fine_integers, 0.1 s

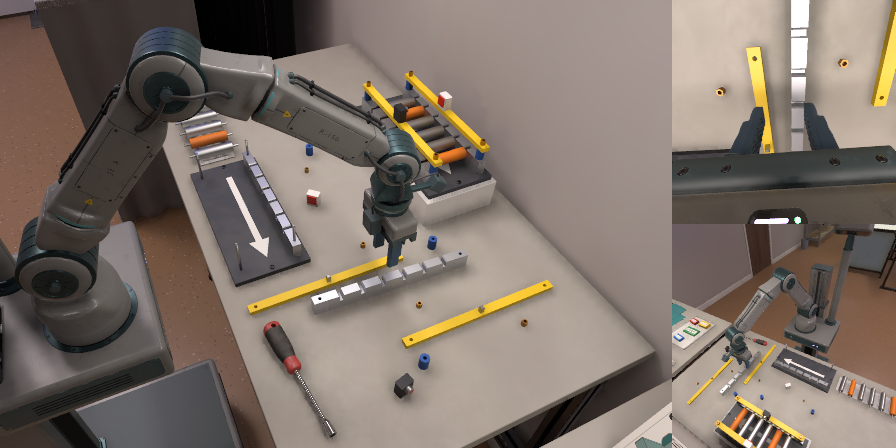R 593 -137 90, 1 1 -100, 2 -100 -1, 42. Base. Camera 234 -697 843, 29 63 -72, 91 -41 1
59304,-13696,9026,-31347,-373,-146,4185,0,0,0

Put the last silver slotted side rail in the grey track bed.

60211,-15625,7014,-31389,585,34,4185,-2,0,-2
